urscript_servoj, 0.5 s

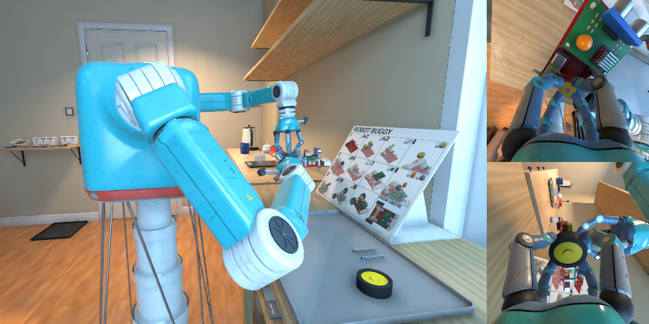R joints 27 35 -43 111 99 -18 -9, 431 -3 953, 33 94 1, 66 -24 71, 49, tips 0 -31 122, 31 0 122, 0 32 123, -31 0 122. L joints 89 33 -69 93 -92 90 49, 465 51 986, 8 -3 -100, 88 -47 9, 19, tips 0 16 122, 16 0 122, 0 -16 122, -16 0 123. Torso joints 430. Base. Camera 63 -761 1111, 27 95 -17, 96 -27 -1
servoj([0.4653, 0.6098, -0.7556, 1.9394, 1.7267, -0.3116, -0.1644]) # right
rq_move(155) # right
set_thumb([0.000, -0.031, 0.122]) # right
set_index([0.031, 0.000, 0.122]) # right
set_middle([0.000, 0.032, 0.123]) # right
set_ring([-0.031, 0.000, 0.122]) # right
servoj([1.5585, 0.5824, -1.2119, 1.6228, -1.5998, 1.5762, 0.8576]) # left
rq_move(218) # left
set_thumb([0.000, 0.016, 0.122]) # left
set_index([0.016, 0.000, 0.122]) # left
set_middle([0.000, -0.016, 0.122]) # left
set_ring([-0.016, 0.000, 0.123]) # left
set_torso([0.430])
set_base([0.000, 0.000, 0.0000])

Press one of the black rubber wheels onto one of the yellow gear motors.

servoj([0.4663, 0.6063, -0.7569, 1.9367, 1.7243, -0.3072, -0.1614]) # right
rq_move(116) # right
set_thumb([0.000, -0.046, 0.123]) # right
set_index([0.045, 0.000, 0.123]) # right
set_middle([0.000, 0.044, 0.123]) # right
set_ring([-0.045, 0.000, 0.123]) # right
servoj([1.5598, 0.5876, -1.2121, 1.6272, -1.6033, 1.5791, 0.8570]) # left
rq_move(248) # left
set_thumb([-0.001, -0.009, 0.103]) # left
set_index([-0.018, -0.007, 0.094]) # left
set_middle([-0.003, 0.018, 0.097]) # left
set_ring([0.017, -0.008, 0.098]) # left
set_base([0.000, 0.000, 0.0004])
